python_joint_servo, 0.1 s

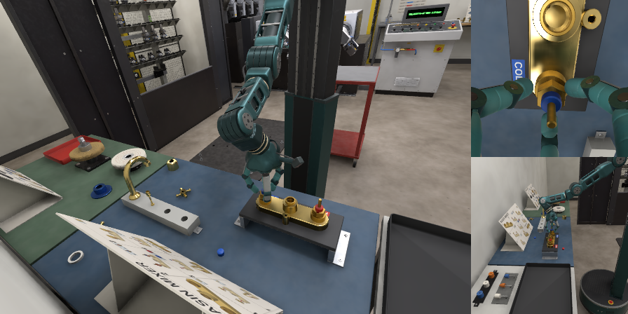R joints -30 50 31 25 -113 40, 474 279 121, 0 0 -100, 99 -11 0, 38, tips 0 -28 152, 23 13 152, -24 14 152. Torso joints 845. Base. Camera 820 645 568, -49 -69 -54, -77 63 -10
arm.servo_j([-0.527, 0.876, 0.534, 0.432, -1.967, 0.690])
arm.gripper.move(0.038)
arm.move_thumb(0.000, -0.028, 0.152)
arm.move_index(0.023, 0.013, 0.152)
arm.move_middle(-0.024, 0.014, 0.152)
torso.move(0.845)
base.move(0.000, 0.000, 0.000)

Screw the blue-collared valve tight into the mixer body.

arm.servo_j([-0.523, 0.871, 0.541, 0.453, -1.952, 0.729])
arm.gripper.move(0.021)
arm.move_thumb(0.000, -0.017, 0.152)
arm.move_index(0.014, 0.008, 0.152)
arm.move_middle(-0.015, 0.009, 0.152)
